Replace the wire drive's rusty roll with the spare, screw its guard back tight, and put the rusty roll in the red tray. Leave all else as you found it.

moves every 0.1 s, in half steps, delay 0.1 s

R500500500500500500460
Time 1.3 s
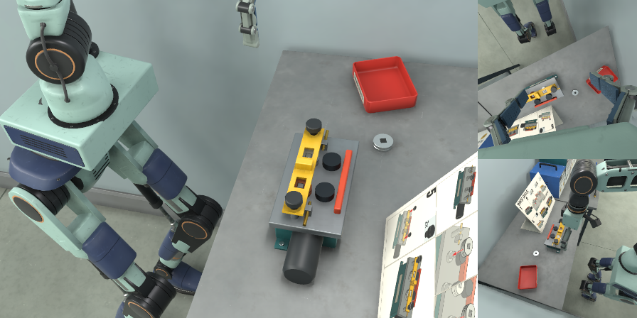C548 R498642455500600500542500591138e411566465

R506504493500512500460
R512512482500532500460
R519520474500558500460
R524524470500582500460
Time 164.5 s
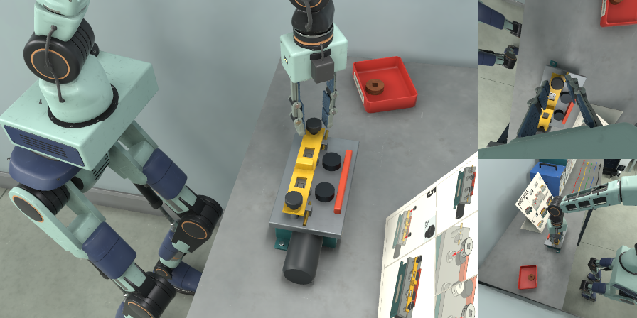C548 R516683435500600500587500550040e440576458

R500500500500394500500
R500500500500392500500
R500500500500394500500
R500500500500394500500
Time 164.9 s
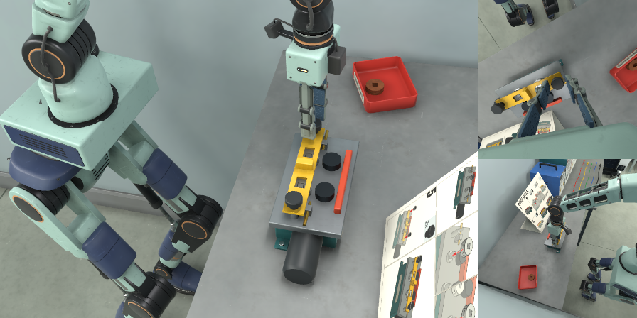C548 R516683435500600500524500597040e438575454

R500500500500392500500
R500500500501392502500
R500500500499394503500
R500500500500394500500
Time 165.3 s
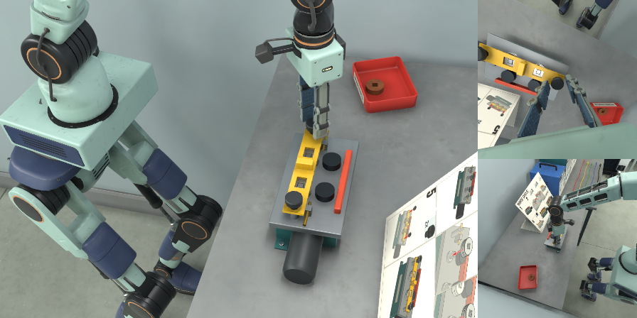C548 R516683434500600500446500584040e438576450

R500500500500392500500
R500500500500394500500
R501500502500392500500
R498500501500392500500
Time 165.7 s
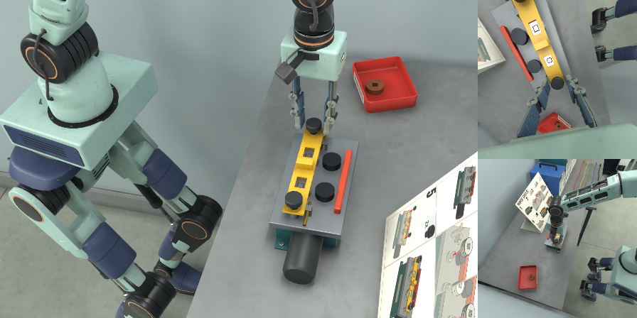C548 R516683435500600500401500517040e437576446

R500500500500392500500
R500500500500392500500
R500500500500396500500
R500500500500392500500
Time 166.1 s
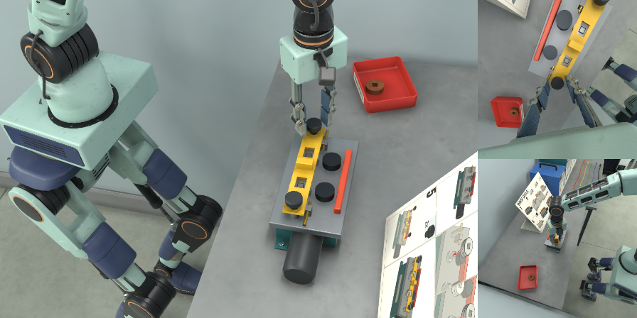C548 R515683435500600500421500439040e436577442

R500502500500404500500e499504487
R500500500500428500500
R500500500500446500500
R500500500500452500500
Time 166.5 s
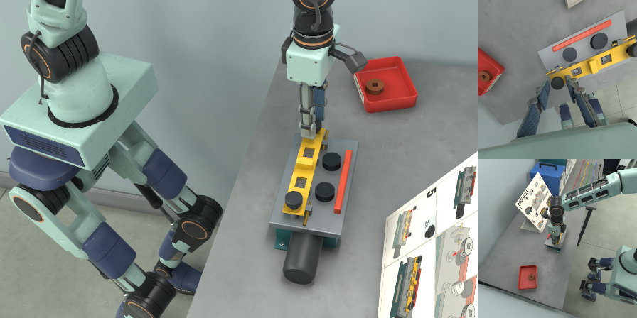C548 R515683435500600500468500405040e435577439

R500502500500454500500e496510471
R500500500500468500500e495512463
R499500498
hold
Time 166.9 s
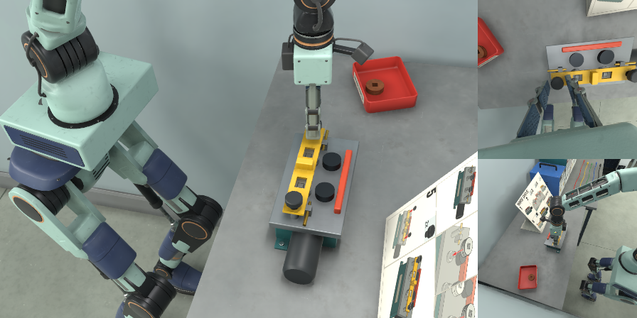C548 R515683434500600500491500400041e434579434

R501500502500500500460
hold
R500500500
hold
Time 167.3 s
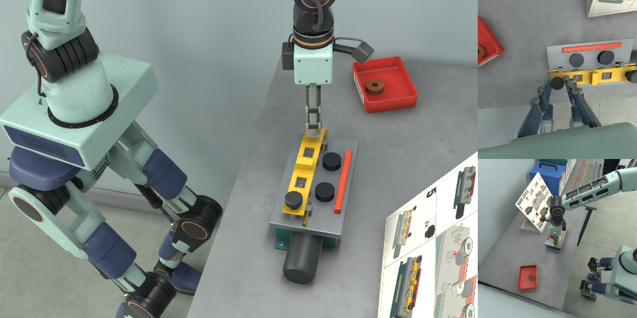C548 R515683434500600500491500400030e434579434

hold
hold
hold
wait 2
R500500500500546500500
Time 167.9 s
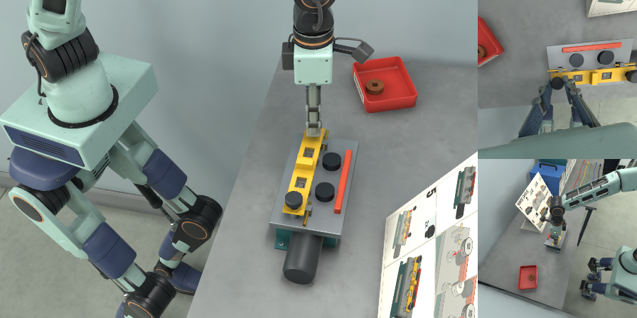C548 R515683434500600500491500400029e434579434

R500500500500592500500
R500500500500604500500
R500500500502606499500
R500500500502608499500
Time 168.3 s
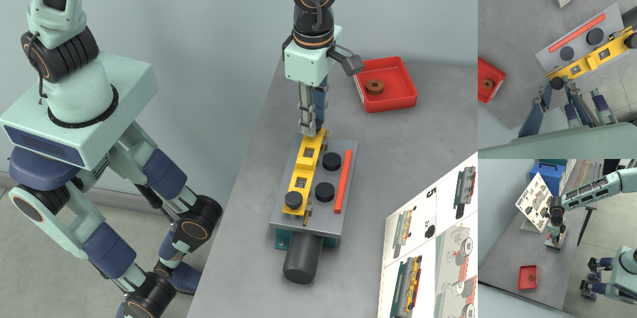C548 R516683434500600500433500426029e435578439

R500500500500608500500
R500500500500608500500
R500500500499608498500
R500500500499608498500
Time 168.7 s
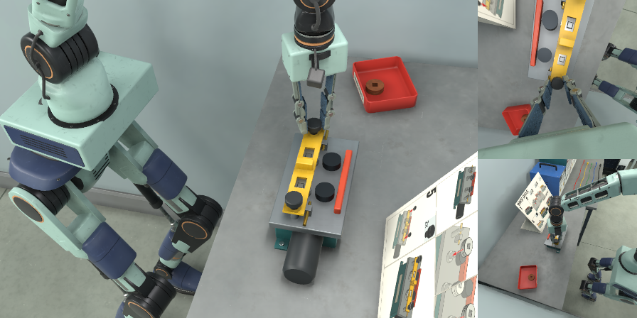C548 R516683434500600500400500498029e436577444

R500500500499606498500
R500500500499608498500
R500500500499606498500
R500500500499606498500
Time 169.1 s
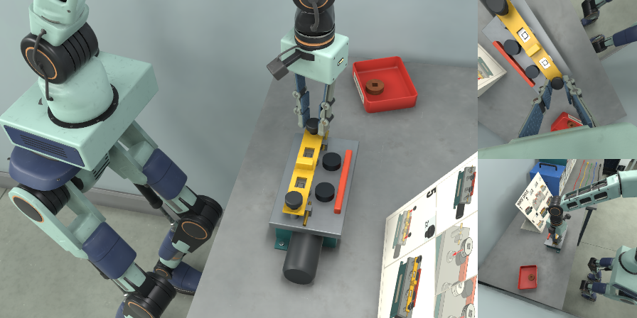C548 R516683434499600500431499572029e437576448

R498500501499608498500
R498500501499606498500
R498500501500608500500
R500500500498608501500
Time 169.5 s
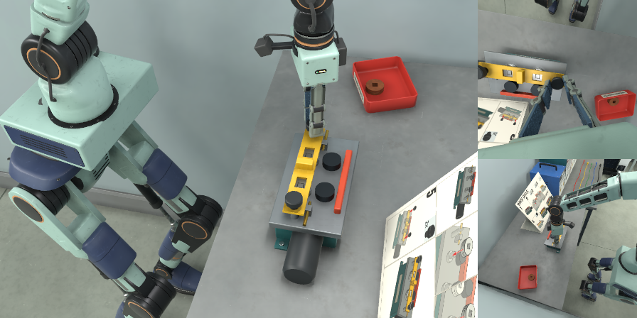C548 R516683434500600500505500600029e438576452

R500500500498608501500
R500500500500604500500
R500500500500608500500
R500500500500610500500
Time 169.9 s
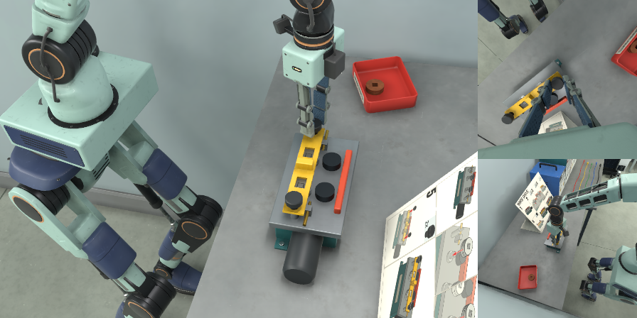C548 R516683434500600500577500564029e439576455

R500500500500606500500
R500500500500606500500
R500500500500608500500
R500500500500608500500
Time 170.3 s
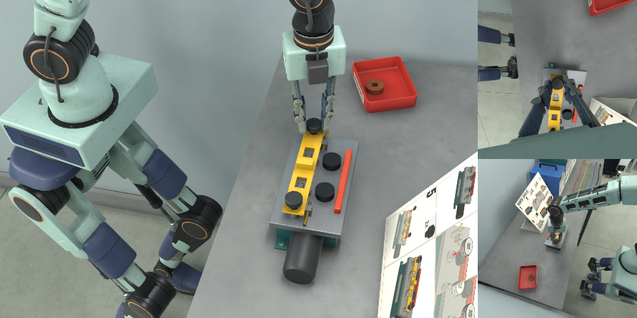C548 R516683434500600500599500488029e440576459

R500500500500610500500
R500500500500606500500
R500500500500608500500
R500500500500608500500
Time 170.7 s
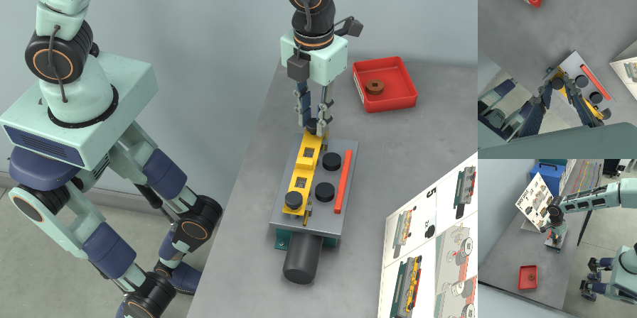C548 R516684435500600500558500419029e441576463

R500500500500602500500
R500500500500582500500
R500500500500564500500
R500498500500554500500
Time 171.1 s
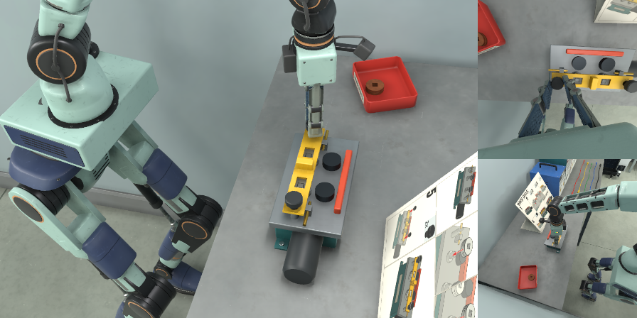C548 R516684435500600500493500400029e443577467

R500500500500550500500e505504522
R500498500499532498500e508504527
R500498500499512498500
hold
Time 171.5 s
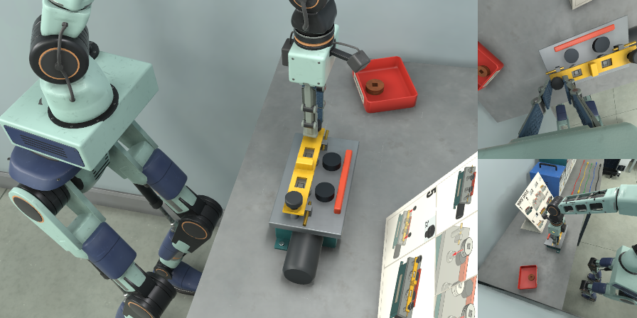C548 R516684435500600500464500407029e444578471

R500498500500500500500
hold
R500498500500500500514
R500498500500500500512
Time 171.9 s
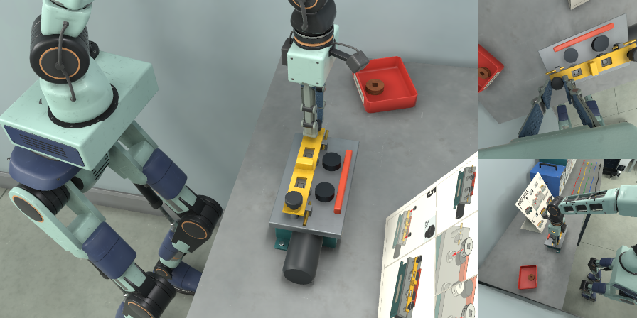C548 R516683435500600500464500407032e444578471

hold
hold
R500502500500496500500
R500502500500464500500
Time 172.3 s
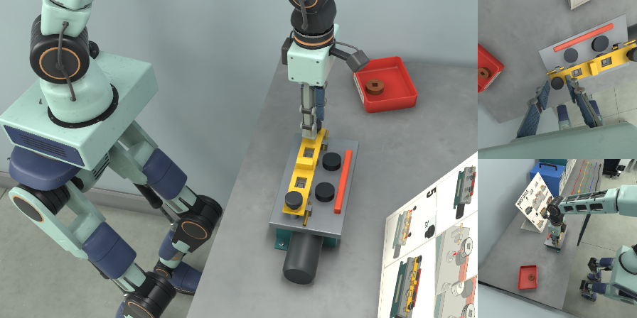C548 R516683435500600500465500406041e444578470

R499500498500422500500
R499500498500398500500
R500500500500392500500
R501500502500392500500
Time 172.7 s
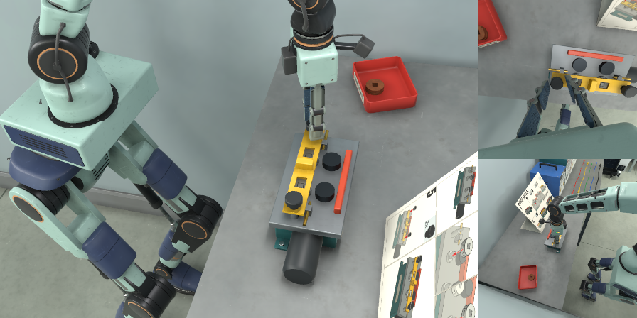C548 R516684434500600500534500406041e442577466

R500500500500396500500
R498500501500396500500
R498500501500394500500
R500498500500394500500
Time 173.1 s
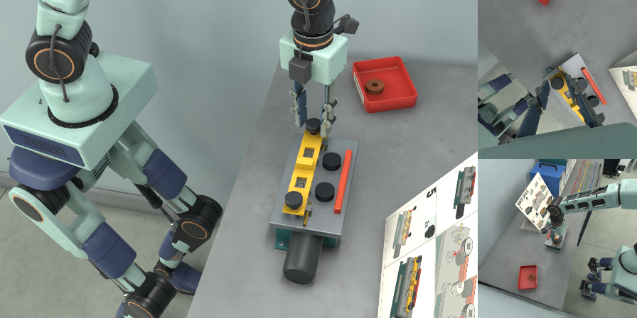C548 R515684435500600500592500460041e441576462

R500500500500394500500
R500500500501394502500
R500500500498394501500
R500500500500394500500
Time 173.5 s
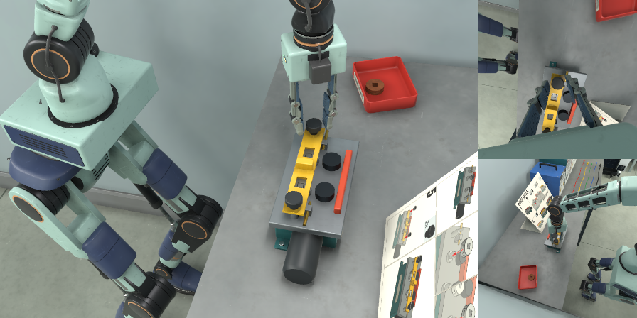C548 R515683434500600500592500539041e440576458

R500500500500394500500
R502500499500394500500
R500500500500394500500
R500500500500392500500
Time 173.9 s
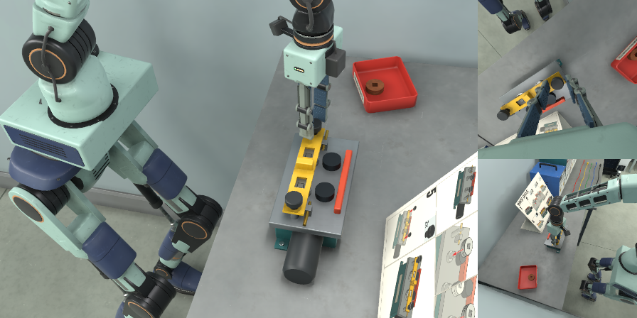C548 R516683435500600500536500593041e439575455

R500500500500394500500
R500502500498394501500
R500502500498394501500
R500500500501392502500
